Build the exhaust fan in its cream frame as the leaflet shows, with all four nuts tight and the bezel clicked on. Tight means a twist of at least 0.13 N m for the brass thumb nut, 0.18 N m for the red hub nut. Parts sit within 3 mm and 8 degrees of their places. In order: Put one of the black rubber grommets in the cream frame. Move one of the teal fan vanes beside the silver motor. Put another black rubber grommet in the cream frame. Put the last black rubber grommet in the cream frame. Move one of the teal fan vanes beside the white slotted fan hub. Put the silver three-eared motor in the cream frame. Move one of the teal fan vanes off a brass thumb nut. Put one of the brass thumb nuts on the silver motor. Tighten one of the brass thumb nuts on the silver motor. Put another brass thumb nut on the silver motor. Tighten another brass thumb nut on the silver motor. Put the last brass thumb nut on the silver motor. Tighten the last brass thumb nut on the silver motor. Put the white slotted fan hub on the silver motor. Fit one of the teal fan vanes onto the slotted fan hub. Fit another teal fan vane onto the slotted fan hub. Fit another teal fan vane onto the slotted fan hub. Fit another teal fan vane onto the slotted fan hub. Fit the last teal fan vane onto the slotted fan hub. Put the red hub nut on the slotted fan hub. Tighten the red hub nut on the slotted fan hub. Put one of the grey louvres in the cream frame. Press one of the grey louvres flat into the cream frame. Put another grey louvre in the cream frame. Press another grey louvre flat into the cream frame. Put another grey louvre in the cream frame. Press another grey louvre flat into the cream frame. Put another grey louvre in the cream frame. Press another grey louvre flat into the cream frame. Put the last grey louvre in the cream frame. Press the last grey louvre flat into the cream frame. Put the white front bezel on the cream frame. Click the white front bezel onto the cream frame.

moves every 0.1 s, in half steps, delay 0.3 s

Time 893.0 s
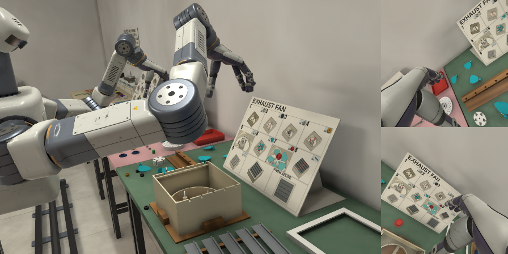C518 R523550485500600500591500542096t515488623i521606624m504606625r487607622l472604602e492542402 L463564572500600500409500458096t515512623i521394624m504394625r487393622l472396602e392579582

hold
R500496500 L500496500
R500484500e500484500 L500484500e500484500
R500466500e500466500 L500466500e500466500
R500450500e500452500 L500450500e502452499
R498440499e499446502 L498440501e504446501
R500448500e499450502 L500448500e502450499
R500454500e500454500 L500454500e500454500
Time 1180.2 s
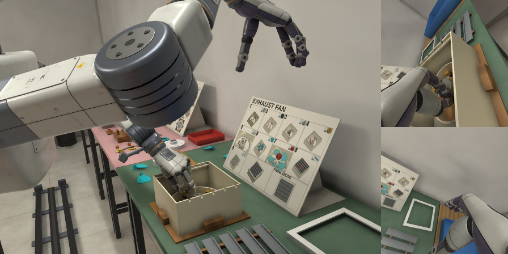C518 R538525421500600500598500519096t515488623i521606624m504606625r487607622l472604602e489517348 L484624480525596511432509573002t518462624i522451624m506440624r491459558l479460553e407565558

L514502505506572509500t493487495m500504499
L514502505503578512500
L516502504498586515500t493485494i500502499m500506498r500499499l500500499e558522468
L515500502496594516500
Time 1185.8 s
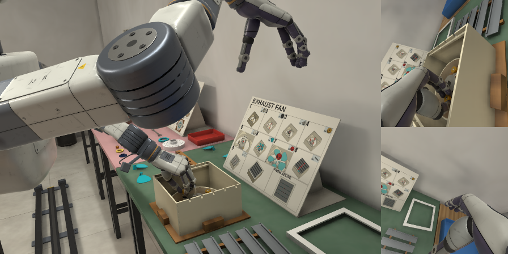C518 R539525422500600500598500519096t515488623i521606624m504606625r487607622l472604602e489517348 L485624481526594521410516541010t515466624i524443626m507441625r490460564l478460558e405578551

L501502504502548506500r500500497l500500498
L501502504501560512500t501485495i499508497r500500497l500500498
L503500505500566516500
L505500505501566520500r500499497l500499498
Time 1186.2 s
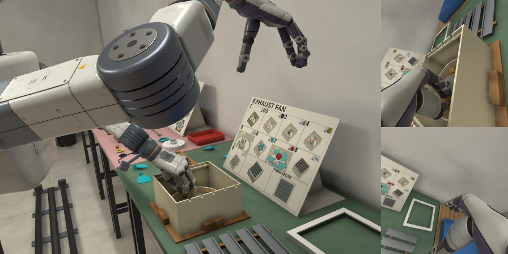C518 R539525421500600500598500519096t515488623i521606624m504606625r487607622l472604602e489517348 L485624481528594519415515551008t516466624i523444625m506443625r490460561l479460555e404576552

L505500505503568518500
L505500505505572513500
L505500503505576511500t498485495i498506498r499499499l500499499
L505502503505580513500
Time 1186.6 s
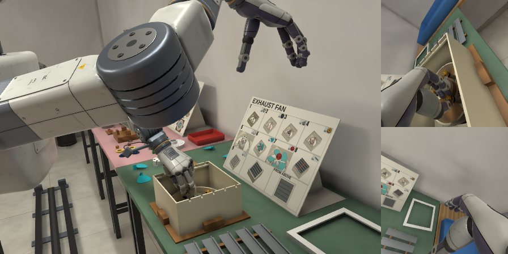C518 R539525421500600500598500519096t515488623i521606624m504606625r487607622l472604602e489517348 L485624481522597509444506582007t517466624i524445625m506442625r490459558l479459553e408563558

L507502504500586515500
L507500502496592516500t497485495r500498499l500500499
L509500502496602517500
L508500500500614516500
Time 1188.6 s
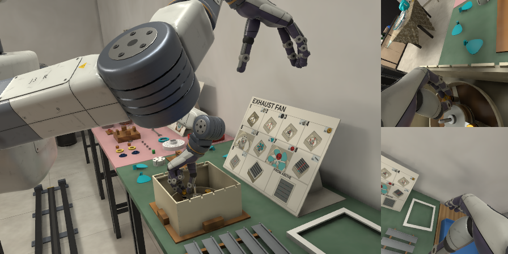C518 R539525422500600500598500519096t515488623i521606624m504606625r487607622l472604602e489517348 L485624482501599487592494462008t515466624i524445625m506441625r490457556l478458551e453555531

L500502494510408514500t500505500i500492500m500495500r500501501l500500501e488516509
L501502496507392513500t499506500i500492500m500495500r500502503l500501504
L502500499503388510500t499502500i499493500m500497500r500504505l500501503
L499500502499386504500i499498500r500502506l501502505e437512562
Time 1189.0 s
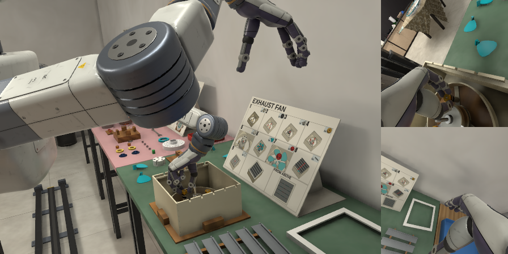C518 R539525422500600500598500519096t515488623i521606624m504606625r487607622l472604602e489517348 L485624481500600491599499489014t516468624i524441625m506439625r490457556l478458551e452556531

L497500503498388501500m501500500l501500503
L497498503497386495500i500501500r500501503l500499503
L496500501496386491500r500500502l500500502e398498576
L496500501497386482500r500500502
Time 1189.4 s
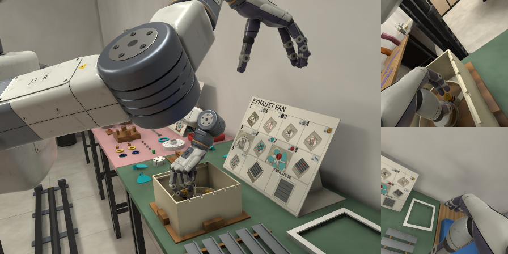C518 R539525422500600500598500519096t515488623i521606624m504606625r487607622l472604602e489517348 L485624481500600494580503559023t516472624i523434625m506435625r490460562l478460555e445560538

L496500499501390479500
L495498497499400482500r500500502l501500501
L495496495496410486500l501500501
L497498495495420487500e446512516
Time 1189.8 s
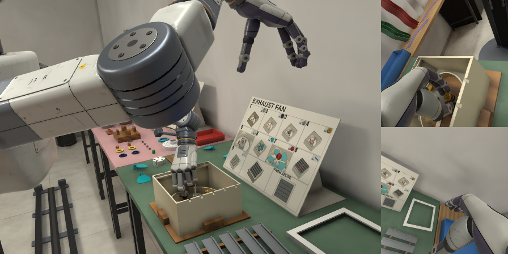C518 R539525422500600500598500519096t515488623i521606624m504606625r487607622l472604602e489517348 L485624482512599498517500599022t515471624i524435625m507435625r490460564l478460558e427559552

L496500493494426483500l500501501e446536506
L497500495493432481500e443560494
L495500495494430479500
L497500497499420480500
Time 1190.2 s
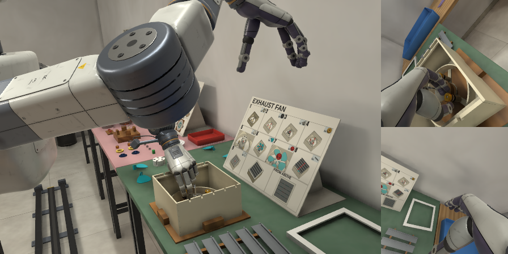C518 R539525421500600500598500519096t515488623i521606624m504606625r487607622l472604602e489517348 L485624481519598506458503591022t515471624i524435625m507435625r490460566l479460559e413558558

L503498495500412484500
L506498498499434488500m499499501
L509498504500466494500
L511500510m499497501
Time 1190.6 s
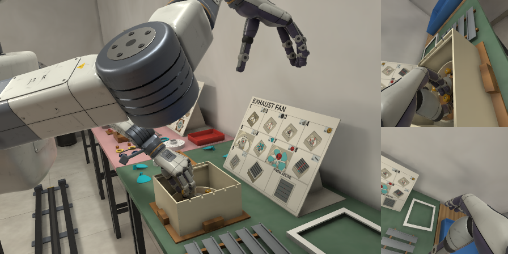C518 R539525422500600500598500519096t515488623i521606624m504606625r487607622l472604602e489517348 L484624480526595515421512560021t515471624i524435625m507436625r490460566l479461560e404571555

Lm499495501
Lm499495501
Lt500495500i500505500m500505500
Lm501505500
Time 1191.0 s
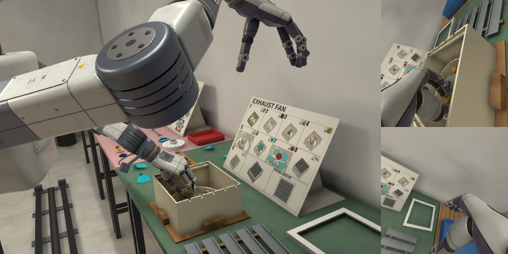C518 R539525422500600500598500519096t515488623i521606624m504606625r487607622l472604602e489517348 L485624481527594521410516541021t515471624i524435625m506437625r490460566l479461560e403581550

Lt500495500i500505500m501506499
Lt500501500i500505500m500506500
Lt500501500i500505500
Li500505500m500500499
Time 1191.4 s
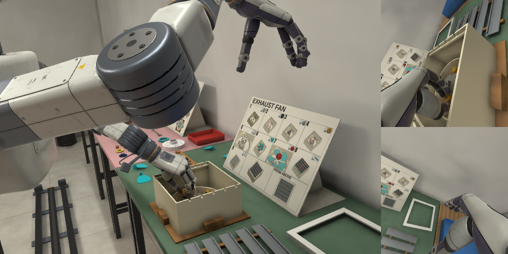C518 R539525421500600500598500519096t515488623i521606624m504606625r487607622l472604602e489517348 L485624481526594521410516541014t515468625i524439625m506440626r490460566l479461560e403581550

Li500506500m500499499
Lt500496499i500501499m500503499
L499500502500510500500t501490497i499503498m500507498r500499498l500500499
L499502502501530502500t501487496i498505497m500508497r500500497l501500497
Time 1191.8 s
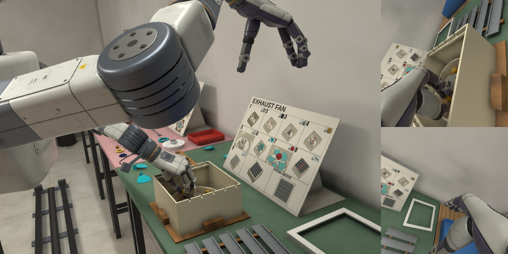C518 R539525421500600500598500519096t515488623i521606624m504606625r487607622l472604602e489517348 L485624481526594521410516541013t515470625i524444626m506442625r490460566l479461560e403581550

L499502502502550508500r500500497
L501502502502562514500r500500497l501499497
L501502504501566518500t500488497i499507498r500500497l501500497
L503500503501568520500t500486496i499508497m500507497r500500497l500500498
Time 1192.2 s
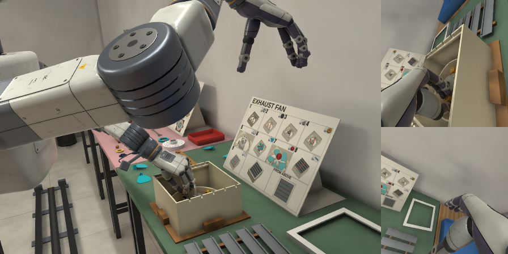C518 R539525421500600500598500519096t515488623i521606624m504606625r487607622l472604602e489517348 L485624481528594518416515552009t516467624i524444625m506444625r490460564l479461558e403578552

L503500503503570518500t500485495m500508496r500500497l500500498
L503500503505574513500m499508497r500499497l500500498
L503500503505578511500m499508497l500499498
L503502503504584514500
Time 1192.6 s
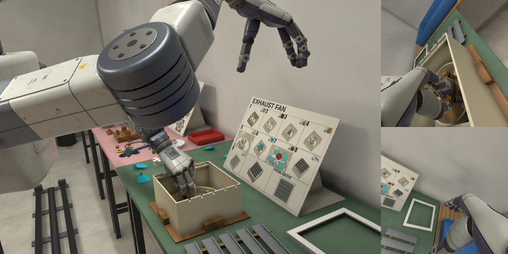C518 R539525421500600500598500519096t515488623i521606624m504606625r487607622l472604602e489517348 L485624481522597508446505584009t516468624i524445625m506444625r490460560l479461555e407565558

L505500503500592516500t498485495r500499498l500499498
L505500503496598517500
L506500500498610517500
L506500500502618514500r499499499l500499499
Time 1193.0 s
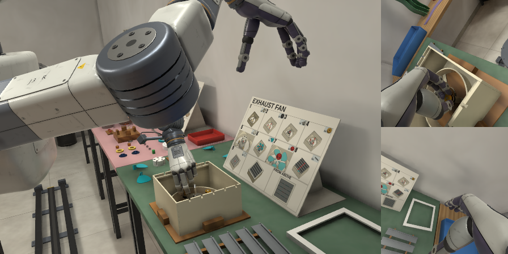C518 R539525421500600500598500519096t515488623i521606624m504606625r487607622l472604602e489517348 L485624481516599501496500600008t517467624i525444625m506444625r490459558l479460553e417559557

L504500499504624509500e609498418
L503500497505624503500
L503500497503628497500
L501500498502628491500e563484438
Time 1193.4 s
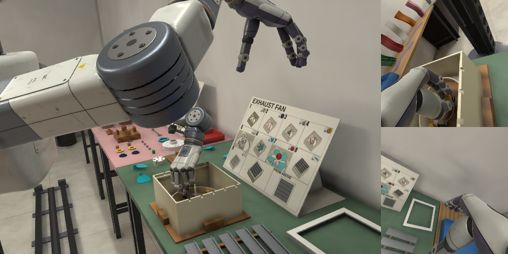C518 R539525422500600500598500519096t515488623i521606624m504606625r487607622l472604602e489517349 L485624481504600492564504577008t517467624i525444625m506445625r490458556l478459551e434562546

L502500499496626485500t497486495r500499500e550462460
L500500500492614484500e532456481
L500500500493574489500
L502500499497532497500
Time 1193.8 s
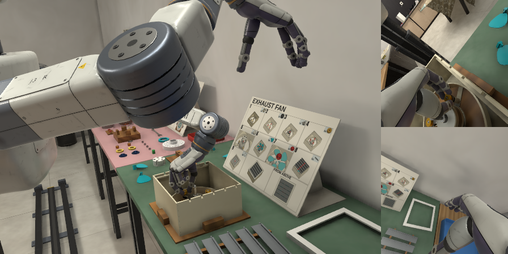C518 R539525422500600500598500519096t515488623i521606624m504606625r487607622l472604602e489517348 L485624481500600491600500503008t517467624i525444625m506445625r490458556l478458551e449560533

hold
L501500498
Li498507498
L501500498504494499500t499493498i499503499m500504498
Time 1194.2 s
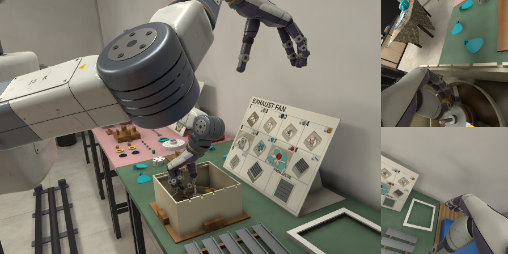C518 R539525422500600500598500519096t515488623i521606624m504606625r487607622l472604602e489517349 L485624482501599486592494462008t516467624i525444625m506445625r490457556l478458551e453554531

L501500498504486499500t500501500i500500499m500499500
L501500498507458504500t500503500i500498500m500498500
L501500498511424512500t500504500i500496500m500496500
L501500498510398516500t500506500i500493500m500492500r500501502l500501502e480514518
L501500498505390513500t500502500i500493499m500492499r500501504l500501503
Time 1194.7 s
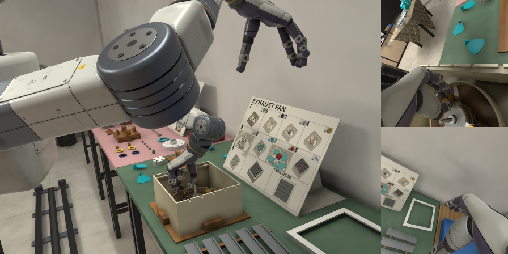C518 R539525422500600500598500519096t515488623i521606624m504606625r487607622l472604602e489517349 L485624481501599487593494465010t516467624i525443625m506443625r490457556l478458551e453554531

L500500500502386508500i499495500m500495500r500503505l501502506
L499502502499386502500i499499500m500499500r500501506l500501504e431510568
L497500503498386499500l500500502
L497500503497386495500r500500504l500500502
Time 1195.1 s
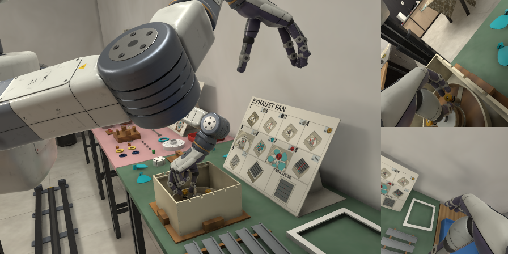C518 R539525421500600500598500519096t515488623i521606624m504606625r487607622l472604602e489517348 L486624481499600493597503523022t515473624i525436625m506436625r490458558l478459552e450557533

L494500502497388488500r500500502e396490577
L494500502499390480500r500500502
L493498498501398479500l501500502
L495498495498408484500
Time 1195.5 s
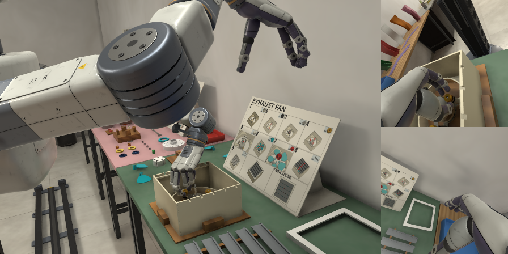C518 R539525422500600500598500519096t515488623i521606624m504606625r487607622l472604602e489517348 L485624481504600494554503584022t516472624i524435625m506435625r490460564l478460556e435559547

L497498495497416488500e445504520
L497500497495424487500
L495500495494430483500l500501500e445542504
L495500495495434481500e443562494
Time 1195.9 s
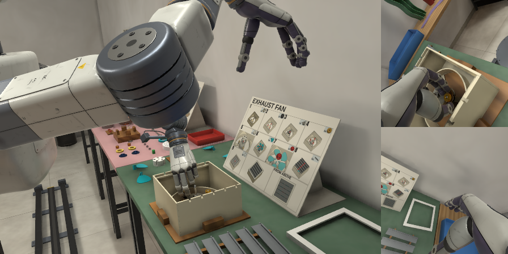C518 R539525422500600500598500519096t515488623i521606624m504606625r487607622l472604602e489517348 L485624482516599502487500599022t516472624i524435625m506435625r490460566l479460559e418556557

L495502495497430480500
L499500496499420482500
L505498497500414484500
L508498500499436488500
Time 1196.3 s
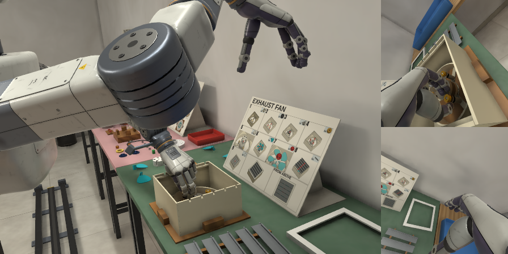C518 R539525422500600500598500519096t515488623i521606624m504606625r487607622l472604602e489517348 L485624481523597508442507581022t516472624i524435625m506435625r490460566l479461559e408562558

L510498506
Lm499497501
Li500499501
hold
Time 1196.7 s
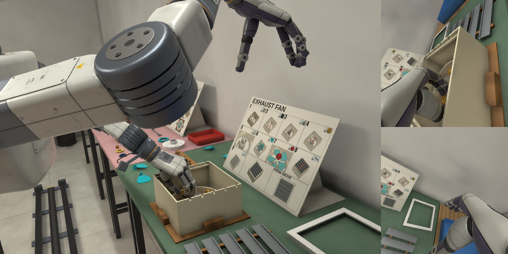C518 R538525421500600500598500519096t515488623i521606624m504606625r487607622l472604602e489517348 L484624479527594519412516545021t516472624i524435625m507437625r490460566l479461559e404579551

Lt499496500i500504500m498499500
Li500506500m499500500
Li500506500m500501500
Lt500496500i500506500
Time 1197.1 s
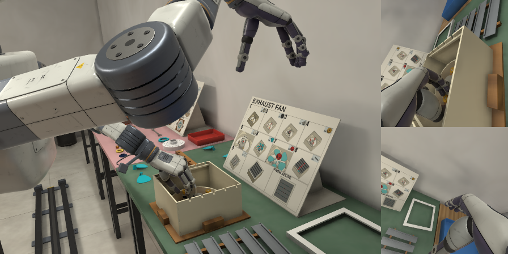C518 R538525421500600500598500519096t515488623i521606624m504606625r487607622l472604602e489517348 L484623481528594521411517542021t516472624i524435626m507437625r490460566l479461559e403579551

Lt500501500i500506500
Lt501500500i499502499m500501500
Lt501494498i499504498m500504498r500500499
Lt501488497i498506497m500506498r500500497l501499498
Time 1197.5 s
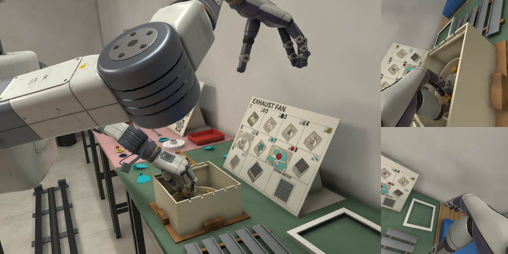C518 R539525421500600500598500519096t515488623i521606624m504606625r487607622l472604602e489517348 L485624481526594521410516541015t515468624i524441626m506437625r490460566l479461559e404579550

Lt502485495i498508497m500506497
Lt502488497i498507498m500502500r500500497l501499497
Lt502491497r500500497
Li499507498l500500498
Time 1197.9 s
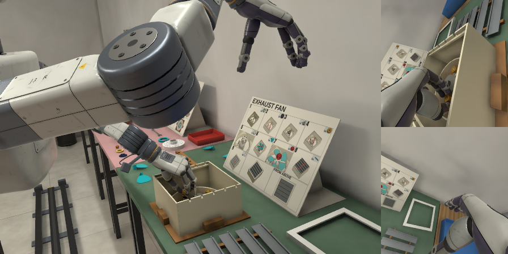C518 R539525422500600500598500519096t515488623i521606624m504606625r487607622l472604602e489517348 L485624481526594520410516541011t515467624i524443625m506441624r490460565l479461559e404579550

L502500501501512502500r500500497l500500498
L501500502503532503500l500500498
L501500504502552508500
L501502502501562512500t501489497r500499497l500499498
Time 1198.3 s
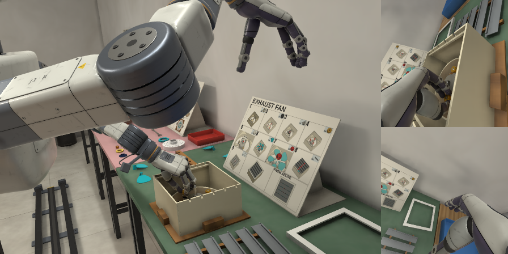C518 R539525421500600500598500519096t515488623i521606624m504606625r487607622l472604602e489517348 L485624481526594521410516542009t514466624i524443625m506441624r490460561l479460555e404579550

L502502501500566516500t500488497i498509497l500499498
L505500503501566520500t500487496i498510496l500499498
L505500503503568518500m500501499r500499499
L505500503506572515500i498508497l500499499
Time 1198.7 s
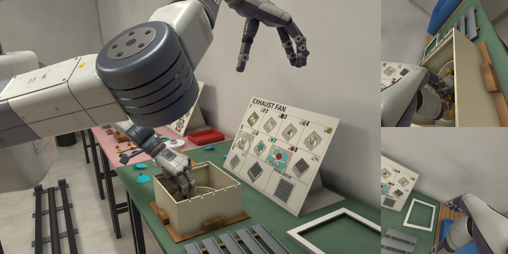C518 R539525422500600500598500519096t515488623i521606624m504606625r487607622l472604602e489517348 L485624481527595513429511570008t516466624i524443626m505443624r490459558l479460553e404570556

L505500503507576511500t500486495r499499499
L505500503504582514500
L505500503500590515500m501500501r500499499
L507500502496598517500
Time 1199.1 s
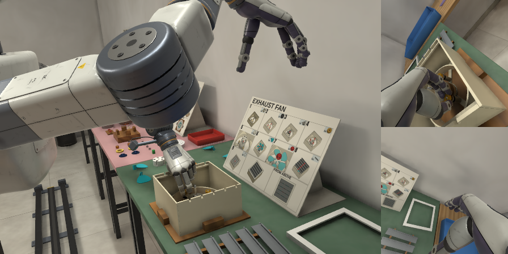C518 R539525421500600500598500519096t515488623i521606624m504606625r487607622l472604602e489517348 L485624481520598505467502595008t516466624i524444625m505443623r490458557l478458551e412559558

L506500500498608517500
L506500498502620516500
L505500497504626509500e613500417
L503500497503626505500
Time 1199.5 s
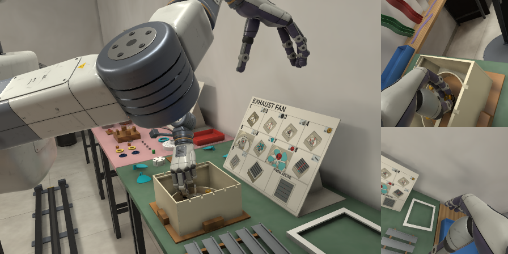C518 R539525422500600500598500519096t515488623i521606624m504606625r487607622l472604602e489517348 L485624482511599495527502596009t516465624i524443626m506441624r490457556l478458551e423559554

L501498496504626499500
L501500496500626494500i498510496m500503499e562484436
L499500498495626487500
L499498498490618484500e535460474
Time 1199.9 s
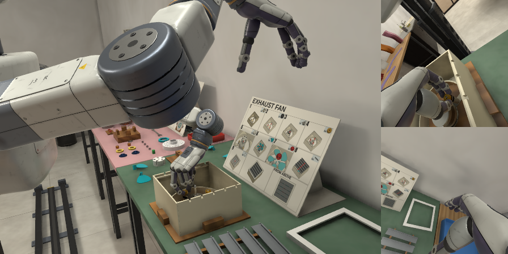C518 R539525422500600500598500519096t515488623i521606624m504606625r487607622l472604602e489517349 L486624482500600492589503545009t515465624i524443626m506441625r490457556l478458551e443560539

L498498499493578487500
L499498498497536495500
hold
hold
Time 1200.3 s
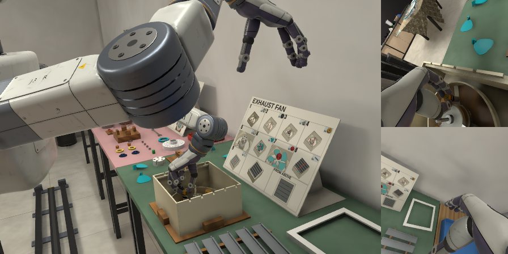C518 R539525422500600500598500519096t515488623i521606624m504606625r487607622l472604602e489517348 L486624481501599487595495469009t515465623i525443626m506441625r490457556l478458551e452556531

hold
L499500498502492499500t500494498i498505498m500502499
L499502498505478503500t501500500i500501500m500501500e500498500
L499502496508444508500t500502500i500498500m500498500
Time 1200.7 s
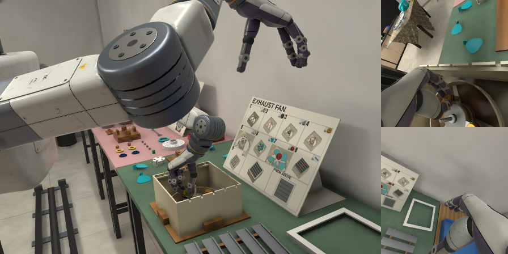C518 R539525422500600500598500519096t515488623i521606624m504606625r487607622l472604602e489517348 L486624481501599486592493461009t515465623i525443626m506441625r490457556l478458551e453554530

L501500496512410513500t500504500i500496500m500496500
L499500498508392514500i500496500m500496500e472518528
L500500500503388512500
L499500502500388506500i500498500r500500501
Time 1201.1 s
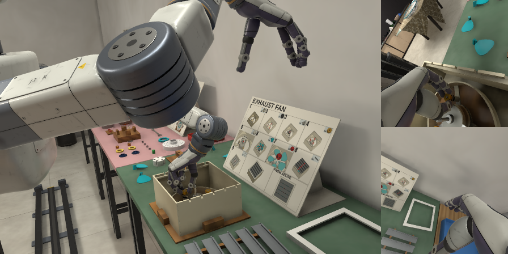C518 R539525421500600500598500519096t515488623i521606624m504606625r487607622l472604602e489517348 L486624481501600490599498485012t515467624i525441626m507439625r490457556l478458551e453554530

L499500502498388501500i499497499r500503503l500500503e427506570
L497500503497386497500t500501500m500499500r500502506l501502505
L496500501496388493500t500501501i499498500r500502505l501503505
L494500502498390486500l501502504e397488572
